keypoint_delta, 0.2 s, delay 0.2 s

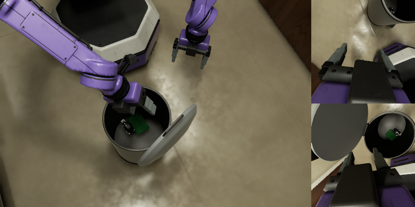R -20 744 257, 45 89 -10, -87 46 17, 59. L 141 856 480, -5 98 -17, -97 0 26, 94. Camera 1278, 3 94 35, 100 -3 0

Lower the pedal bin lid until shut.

R498426489518464459548488494 L500500500
